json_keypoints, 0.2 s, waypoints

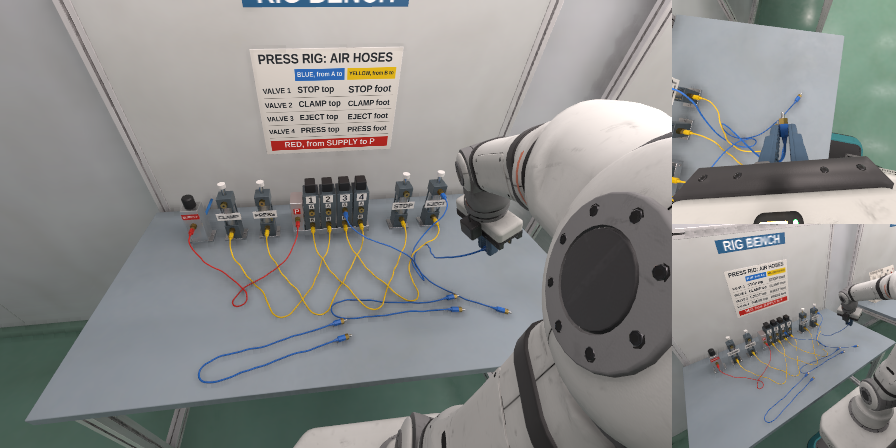R 386 -213 1028, 11 -41 -90, -97 -26 0, 12. Base. Head -6 40. Camera 8 141 1431, 76 -8 -64, -10 -99 0
{"arm": {"points": [372.4, -163.5, 1136.3, 401.7, -208.9, 1027.9, 370.3, -217.3, 1027.8]}, "base": [0.0, 0.0, 0.000], "head": [-0.103, 0.697]}

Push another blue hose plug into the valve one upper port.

{"arm": {"points": [367.0, -99.9, 1156.6, 401.7, -138.3, 1047.9, 384.6, -148.7, 1047.9]}, "base": [0.2, 0.0, 0.000], "head": [-0.089, 0.706]}
